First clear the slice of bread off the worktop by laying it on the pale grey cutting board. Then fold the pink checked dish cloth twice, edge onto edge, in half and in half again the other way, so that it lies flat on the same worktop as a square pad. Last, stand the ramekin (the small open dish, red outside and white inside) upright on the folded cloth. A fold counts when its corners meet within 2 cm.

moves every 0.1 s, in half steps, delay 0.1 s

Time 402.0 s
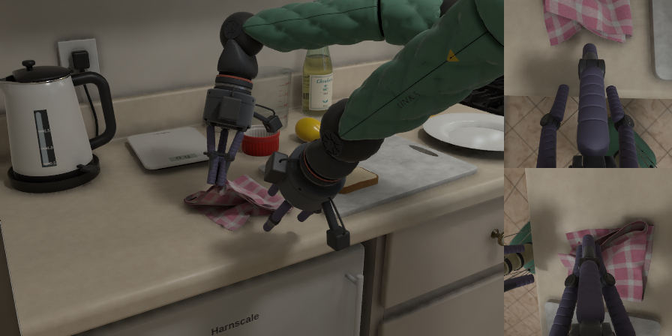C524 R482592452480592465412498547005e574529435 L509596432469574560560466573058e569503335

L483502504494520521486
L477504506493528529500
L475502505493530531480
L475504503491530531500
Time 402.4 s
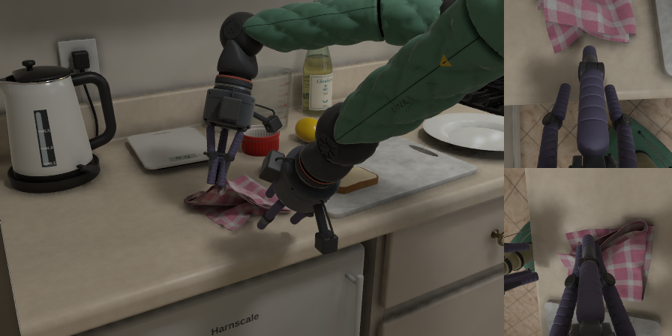C524 R482592452480592465412498547005e574529435 L506597434468572561572477565039e566504336

L475504505491530531493
L477504506493530529500
L477502506493530529493
L477500506493530531500
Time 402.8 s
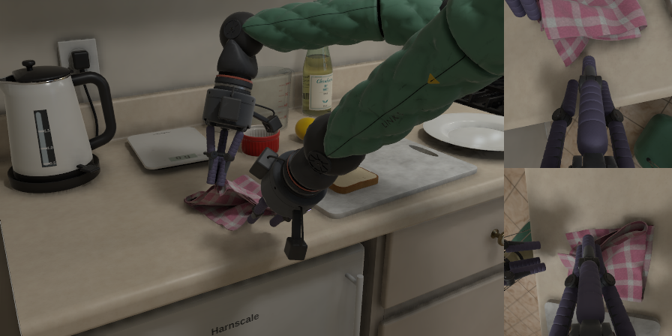C524 R482592452480592465412498547005e574529434 L502599435466570563584493553030e565507337

L475498505493530531490
L475500507493530531500
L475500509493528529500
L472504517493524525500
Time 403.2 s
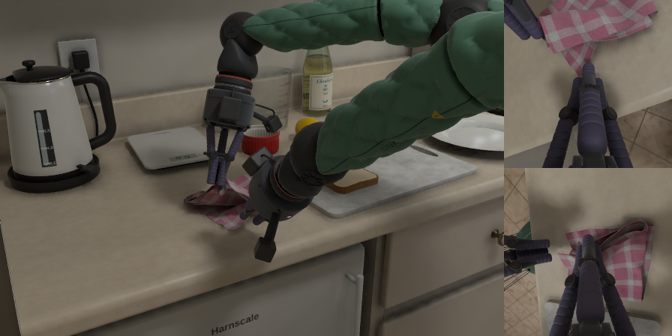C524 R482592452480592465412498547005e574529435 L496600437465566567593514534014e567518337

L469506525494518519500
L469510531497510512500
L472510533
L483512524
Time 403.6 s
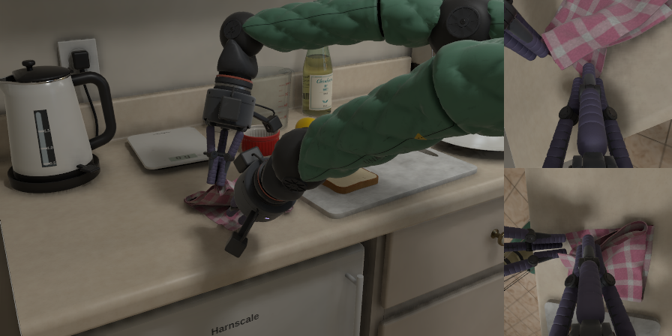C524 R482592452480592465412498547005e574528435 L491602442465565568594526524014e564525342

L493514511
L494508499
L493504493
L491502491
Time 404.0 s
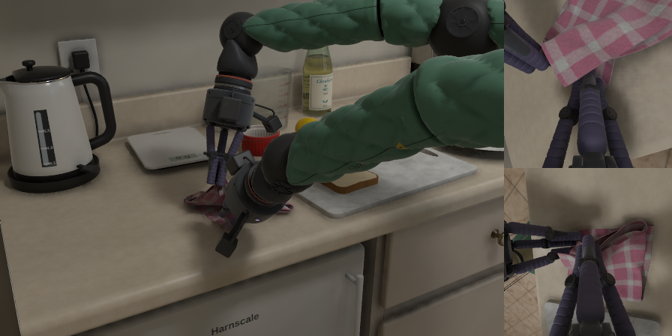C524 R482592452480592465412498547005e574528435 L489604444465564568594526524013e563527343

R504498496 L489502493
L489500493
L491500491
L491498489
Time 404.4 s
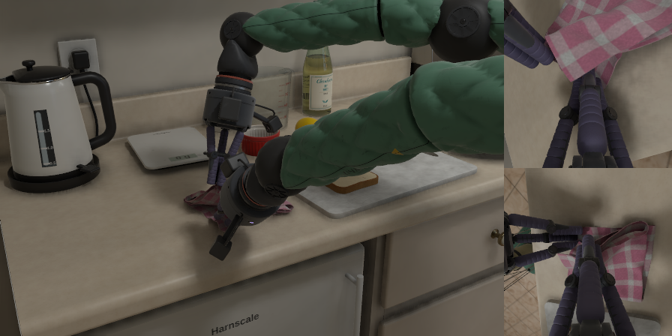C524 R482593452480592465412498547005e574528435 L486604443465564568594526524013e562529343

L491498489
hold
L496498496
hold
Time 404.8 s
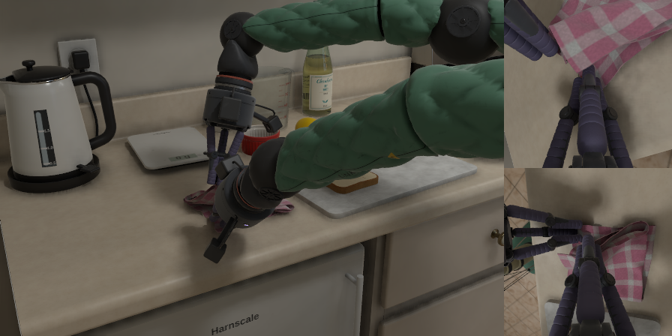C524 R482592452480592465412498547005e574528435 L485605442465564568594526524013e561529343

hold
hold
L503496492
L503494486
L504486484
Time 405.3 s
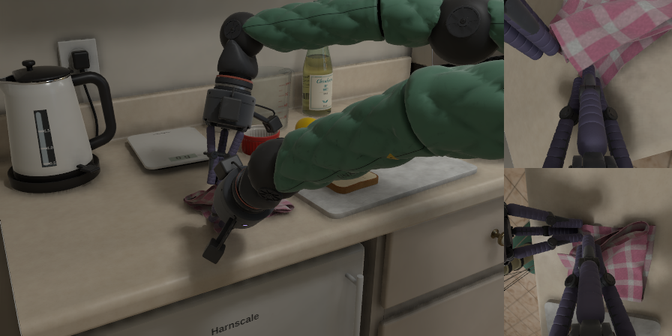C524 R482592452480592465412498547005e574528435 L485605442465564568594526524013e561529343

L506476483500502500506
L510466467
L514462447500500500513
L517466431
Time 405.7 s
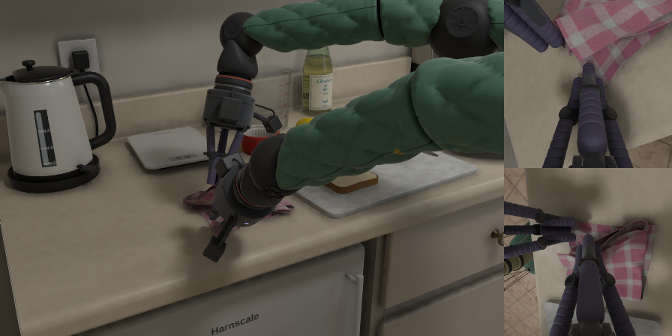C524 R482593452480592465412498547005e574528435 L486601438465564568594526523014e563524338

L518470429
L513480451
L507490475
hold
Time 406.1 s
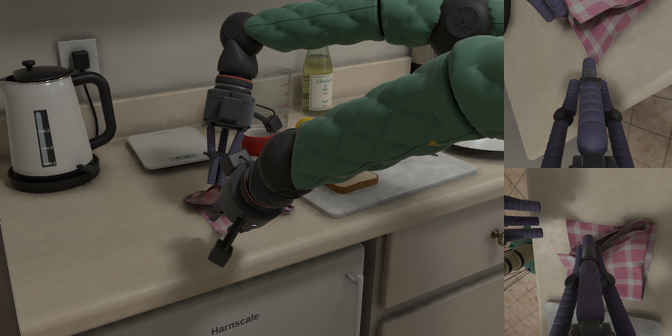C524 R482592452480592465412498547005e574529435 L488597427465564568594526524027e566520331

hold
hold
hold
hold
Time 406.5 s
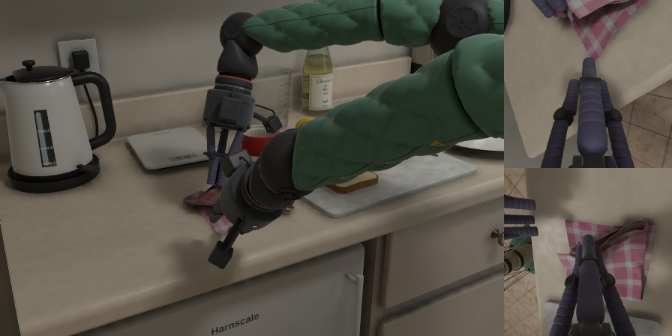C524 R482592452480592465412498547005e574528435 L488597427465564568594526524027e566520331

hold
R500514480508500503500
R498530466513500505500e510480481
R499540456517500508500e515476475
R500540462519500510500
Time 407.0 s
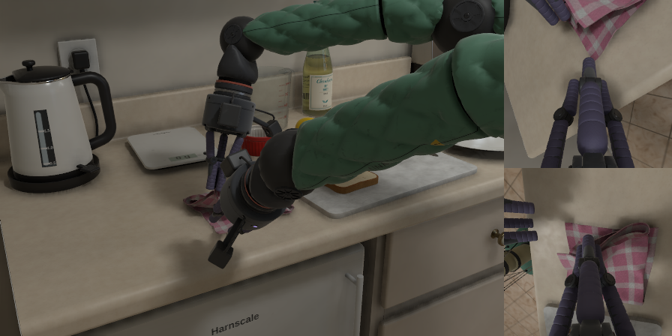C524 R481596449478593470412494547005e576524432 L488597427465564568594526524027e566520331

R501540470519500510500
R500540478517500510500
R501534486
R501526492506500503507
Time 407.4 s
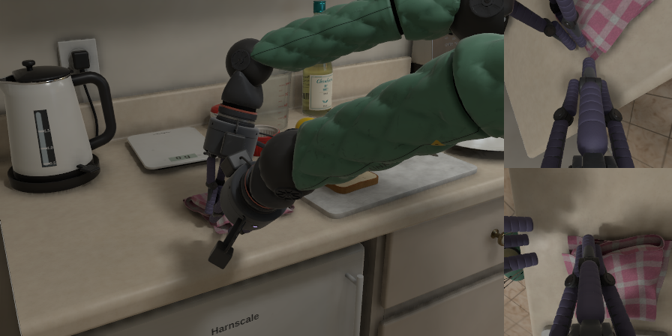C524 R481604444472594480412484545005e579521429 L488597427465564568594526524027e566520331

hold
hold
hold
R502500496500500500508
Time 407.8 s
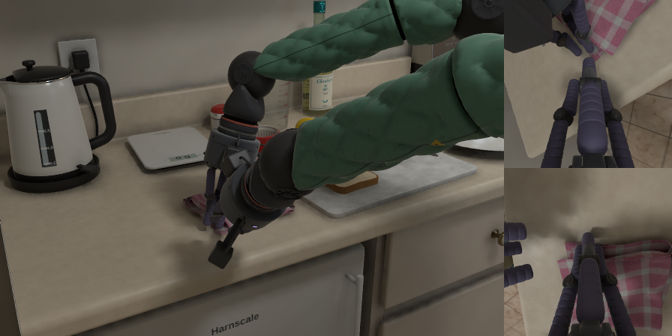C524 R480607444472594481413483545013e578522429 L488597427465564568594526524027e566520331

R500498496
R501498494500500500510
hold
R501500494
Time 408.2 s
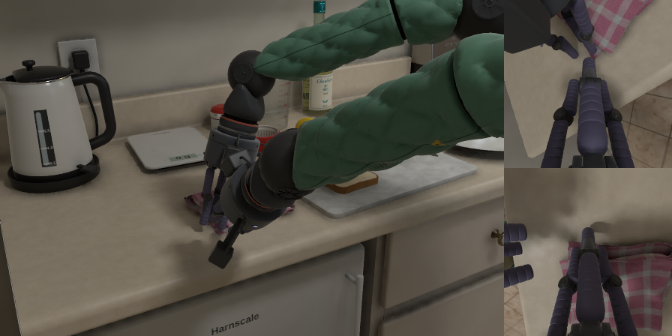C524 R480606444472594482413482545029e578522429 L488597427465564568594526524027e566520331

R499500494
R499498492
R501490494
R501478494
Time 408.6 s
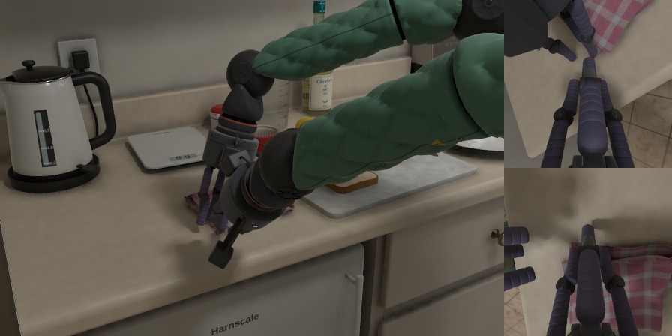C524 R480606443472594482413482545029e578522429 L488597427465564568594526524027e566520331

R492466497
R480456498
R470454499
R468458497
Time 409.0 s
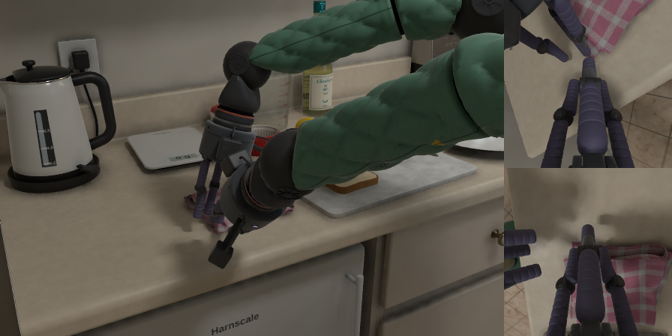C524 R478602443472594481413483545029e577521428 L488597427465564568594526524027e566520331

R478468498
R490482497
hold
hold
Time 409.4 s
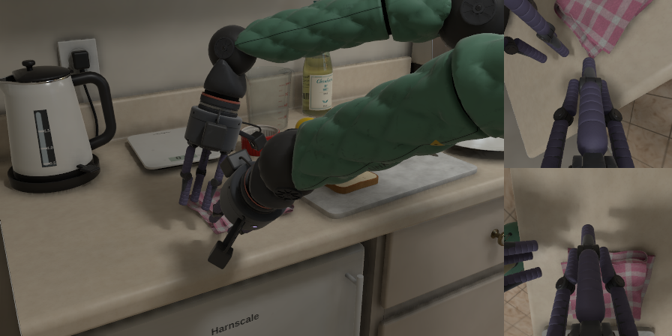C524 R473596443472594481412483545029e574523427 L488597427465564568594526524027e566520331

hold
R526484517 L502498500
R551474534 L502498502
R576472540502500498500 L505498507
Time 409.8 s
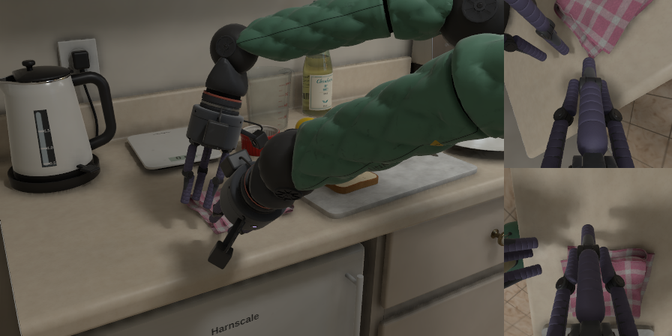C524 R477595446472594482413483545029e577520429 L488597427465564568594526524027e566520331

R589484530 L509498513500500502495
R597498518 L508502515
R597504510500500496500 L506504517
R597508510 L504504519502500500505
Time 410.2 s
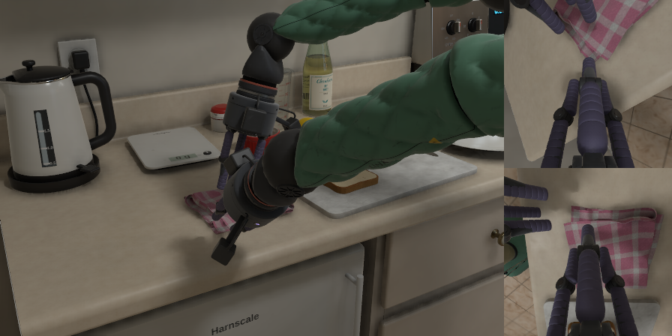C524 R493594451473595482412483545029e589508433 L489598430465564568594526523022e566520333

R594508508 L506502523502500500490
R580512504502500498500 L507504525500500500492
R565518497 L511508525500500500500
R551522493 L509510525
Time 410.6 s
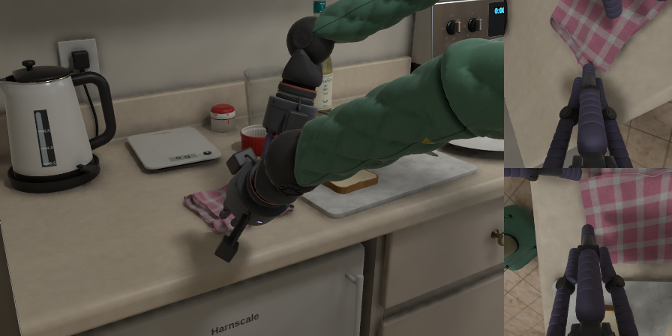C524 R508596452473595483412483545029e600501434 L490599435465564568594526523012e565522336

R541522492500500498500 L507512525
R527512493 L504506519
hold
hold
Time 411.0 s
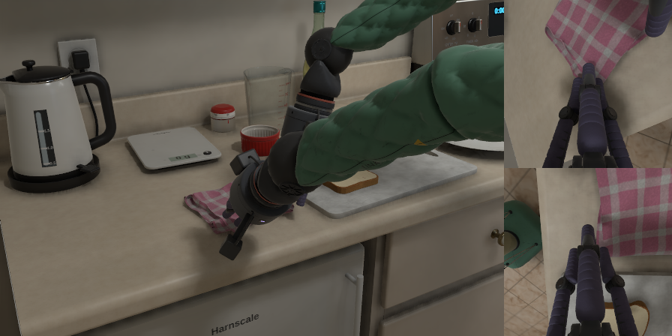C524 R513600451474595483412484545029e603499435 L491602439465564568594526523014e565524339

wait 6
L500496496
hold
hold
hold
R500514498 L500502500
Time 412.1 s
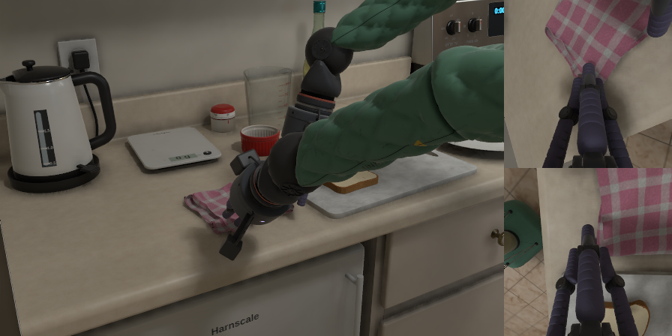C524 R513600451474595483412484545029e603499435 L491601439465564568594526524014e565524339

R498530498 L500508504
R498538496 L498512504
R498530496 L500512502
R500518496 L502508496
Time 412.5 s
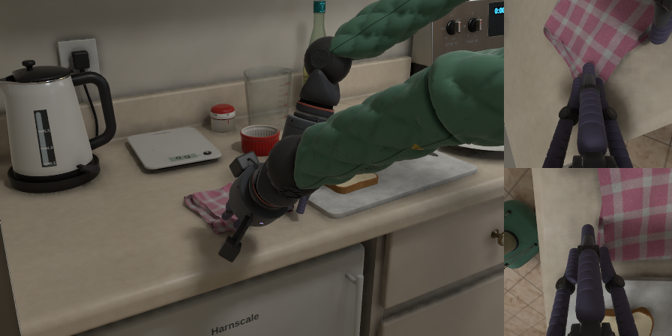C524 R512605451474595483412484545029e601503435 L490603440465564568594526523014e564526340

R502506496 L505504494
L505504494
hold
hold
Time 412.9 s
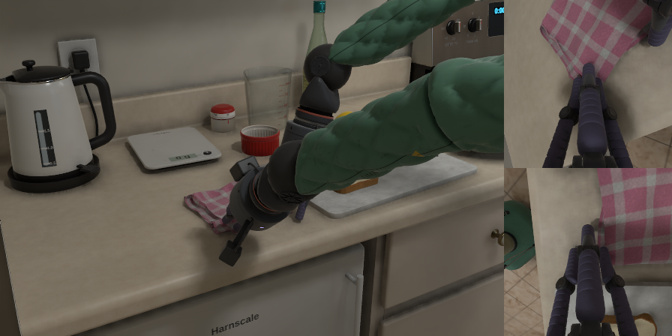C524 R512606451474595483412484545029e601503435 L490604439465564568594526524013e565526340

hold
hold
L496498496
L491498493
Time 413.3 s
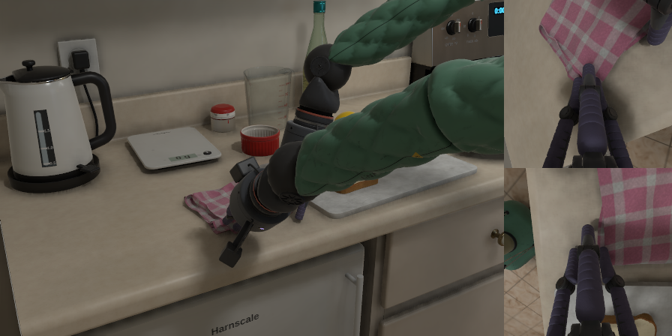C524 R512606451474595484412483545029e601503435 L491605439465564568594526524013e565527340

L487498493
L487498491
L487498489
L487498489
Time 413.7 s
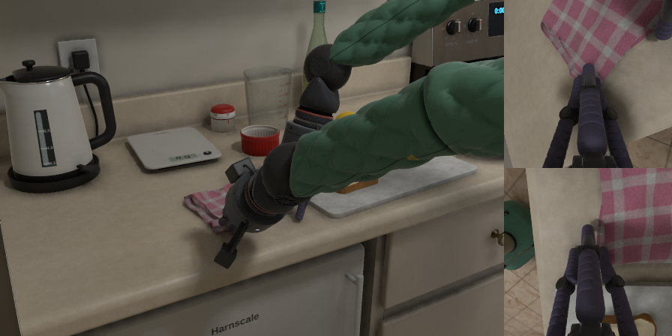C524 R512606451474595484412483545029e601503435 L488605439465564568594526523012e564527340

L487496489
L489496491
L493496493
L496496496
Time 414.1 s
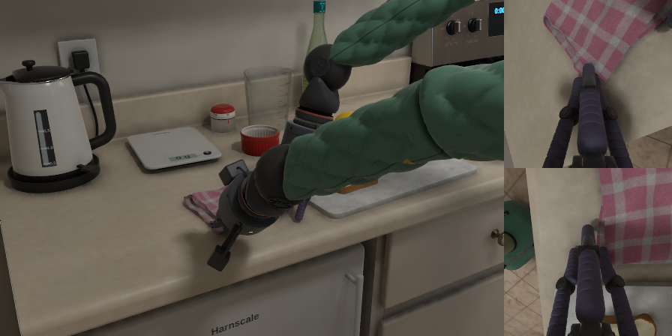C524 R512606451474595484412483545029e601503435 L486605437465564568594526523013e563528339

hold
hold
R503494494 L500486496
R503486492 L502476496
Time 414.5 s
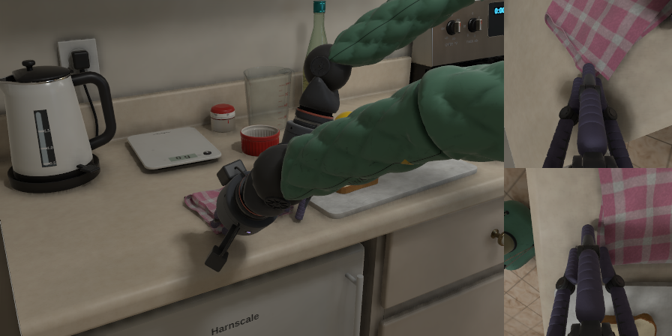C524 R512606451474595483412484545029e601503435 L486604437465564568594526523013e563528339

R503486490 L512472501
R505488488 L523480507
R505494488 L529496509
R503500490 L523504509
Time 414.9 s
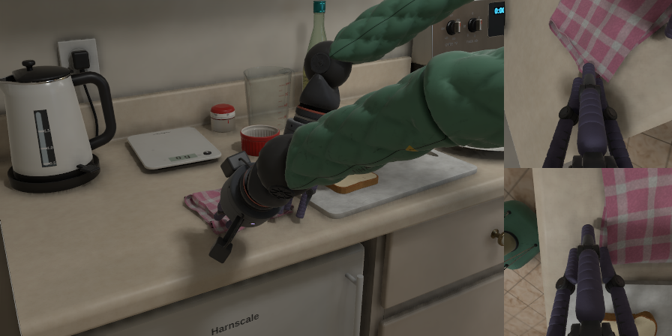C524 R513605450474595483412484545029e601502435 L488601438465564568594526524014e564525339

L516506504
hold
hold
R502496496
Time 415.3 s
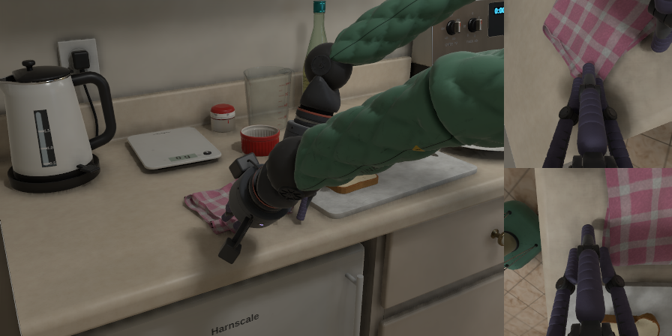C524 R513605449474595483412484545029e601502435 L490603439465564568594526524014e565525339

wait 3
R502502498 L502502498
R500506498 L502510496
R500508498 L502514496
R500506498 L501510494
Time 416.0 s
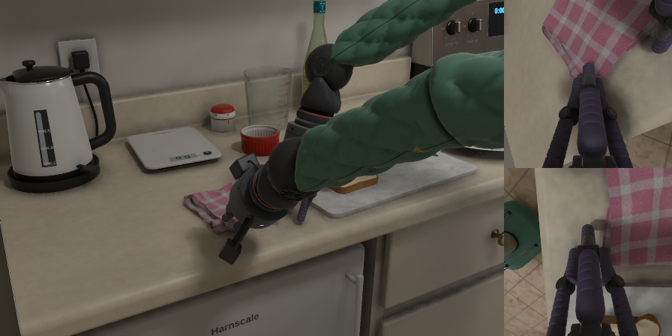C524 R513606449474595483412484545029e601503435 L491604439465564568594526523013e565526339

L499506492
L495506491
L491502491
L489500491
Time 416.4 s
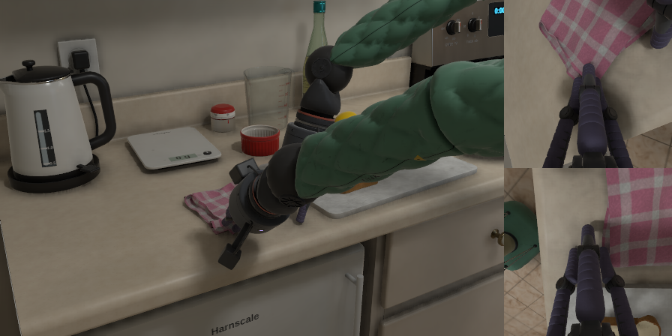C524 R512606449474595483412484545029e601503435 L490605438465564568594526523012e565527339

hold
hold
hold
L500498498
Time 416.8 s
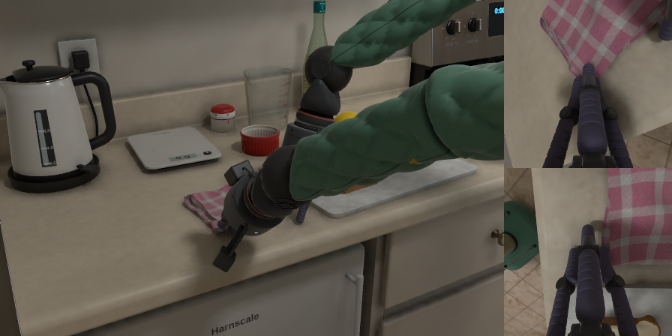C524 R512607449474595484412484545029e601503435 L488605437465564568594526524012e564528339

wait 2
L496500496
L490500495
L487498495
L487498495
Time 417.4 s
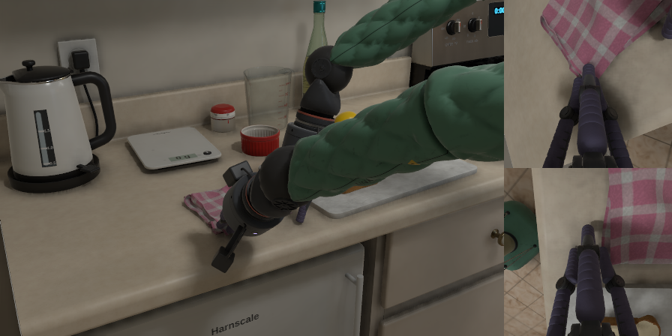C524 R512607449474595484412484545029e601503435 L487605437465564568594526524012e563528339

hold
hold
hold
L500496502
L498496504
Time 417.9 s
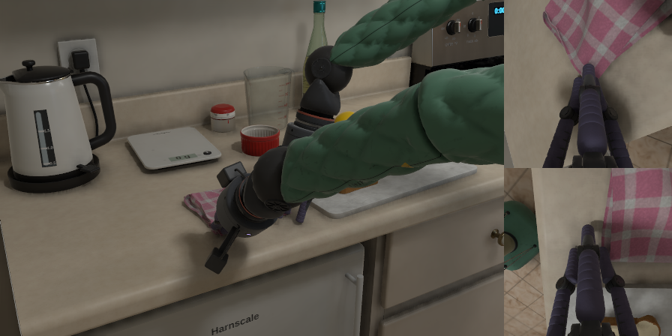C524 R512607449474595484412484545029e601503435 L486605437465564568594526524012e563529339

L495492508
L495488508
L497478506
R502500496 L500470502
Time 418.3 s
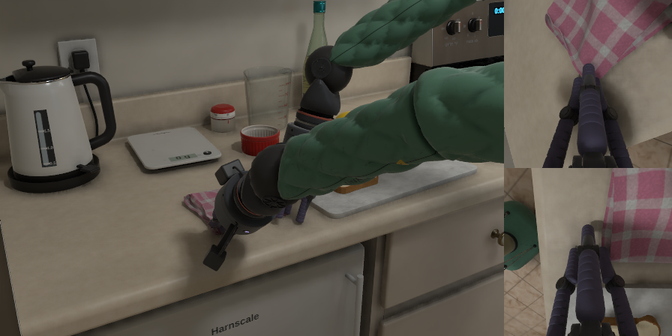C524 R512607449474595484412484545029e601503435 L485604438465564568594526523013e562528340

R503488494 L500464496
R503474494e503500494 L503464490500500500510
R502460496 L503462486
R504450498 L502456484500500500529
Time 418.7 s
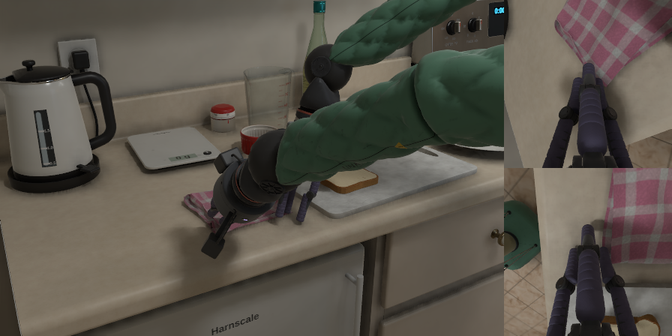C524 R513605449474595483412484545029e601502434 L485600438465564568594526524014e562525339

R508446499 L499450486
R508448499 L499450488
R506462499 L499462492
hold
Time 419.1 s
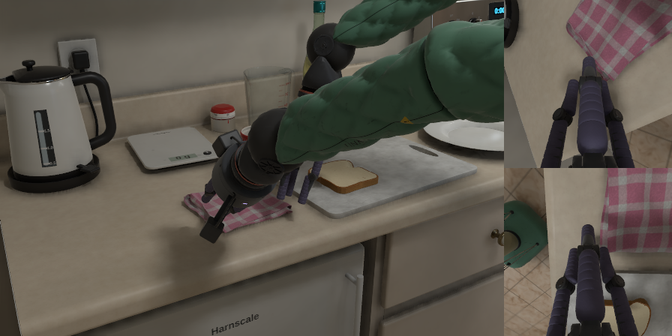C524 R513596449474595483412484545029e605497433 L485591436465564568594526524043e563518337

hold
hold
hold
hold
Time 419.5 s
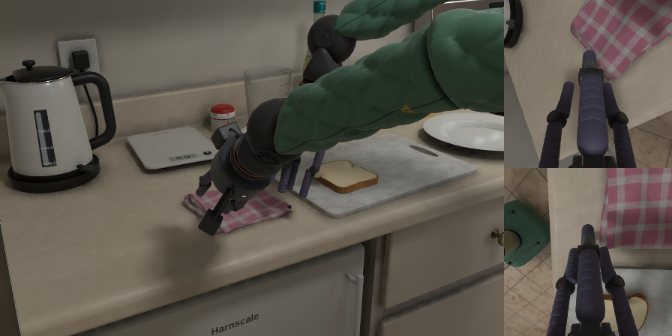C524 R514595449474595483412484545029e605497433 L485590436465564568594526523043e563518337

hold
L491500507507510509494
L480506518514518518488
L473510525522524524500e497596508
L473508527523526527482e495604512
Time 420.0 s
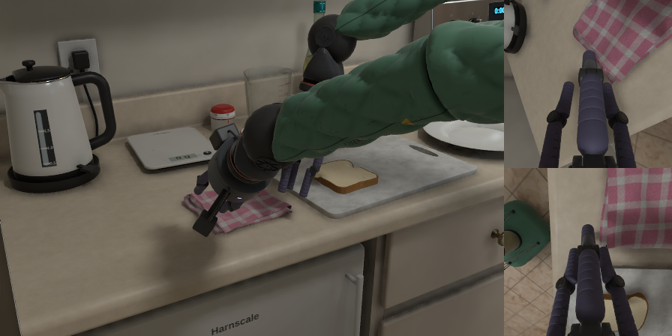C524 R514595449474595483412484545029e605497433 L482591438466559573593531518043e563527337

L473504527523526529500e486596515
L473506529523526529490e476586518
L471506529523524529500e466576520
L471506531523524529494e457574526
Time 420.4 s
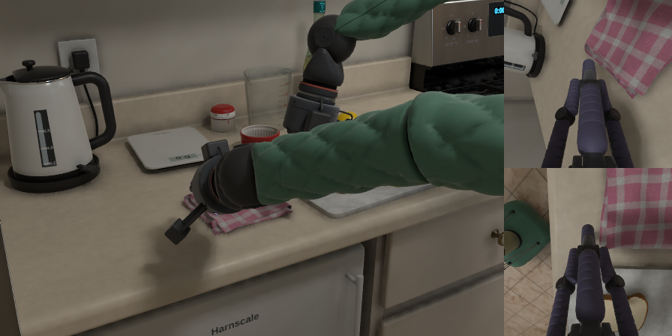C524 R514595449474595483412484545029e605497433 L477593444471543585589544508019e559541340

L471506531523524529500e459582528
L475506528521524526500e459580528
L486504517516516518500
L495500506509508509500
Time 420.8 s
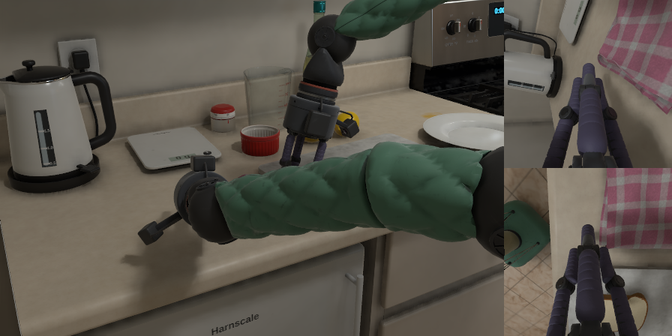C524 R514595449474595483412484545029e605497433 L472595449477529593583556503013e554551344

hold
hold
L502496496
R494496497 L497496494500498498500
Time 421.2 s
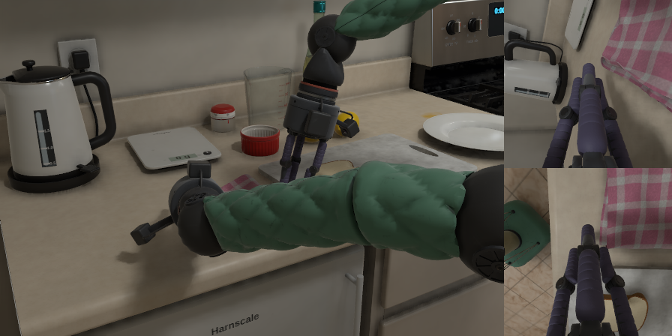C524 R514595449474595483412484545029e605497433 L471595450480524595580559502013e553555345

R469494491500504498500 L471490473505492490500e479488488
R439492483502506498494 L445486450510484483500e462474476
R416496477502508498500 L436484443512480481500e459470473
R406498476502510498500 L449488454510484485500e468480480
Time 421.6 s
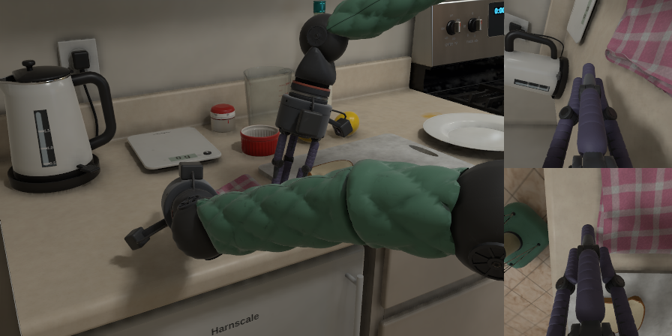C524 R507594448475595484413485547029e598501432 L465594445475522594584554509013e548551341

R404502478502510498500 L474492475e479492492
R404504480502510498500 L493494489502496496500e490502499
R406508480502510498500 L502496496
R416512481502510500500
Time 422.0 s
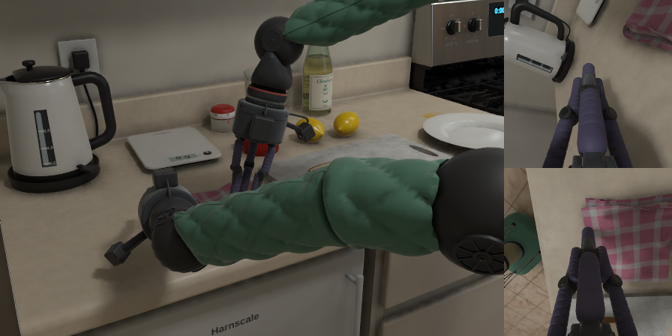C524 R489595445476596486416486552023e583511428 L460594441471521594586549516013e546549340

R441524488
R471534493
R492526499
hold
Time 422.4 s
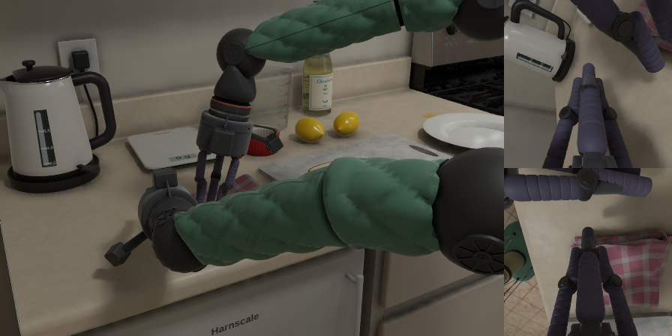C524 R479600443476596488418486555023e577520426 L459594441471520594586549516013e546549340

hold
R502496498500500500500
hold
hold
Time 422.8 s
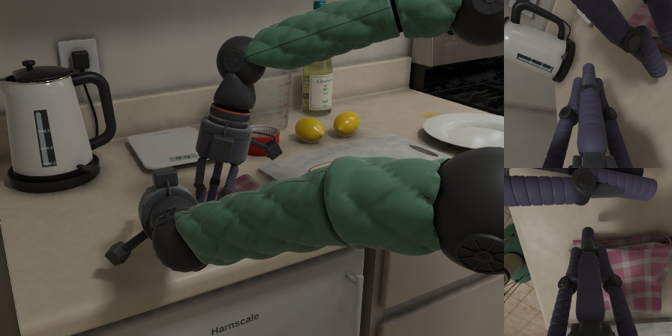C524 R479601443475596488418486555023e576520426 L460594441471520594586549516013e546549340

hold
hold
L504494496
L506494497
hold
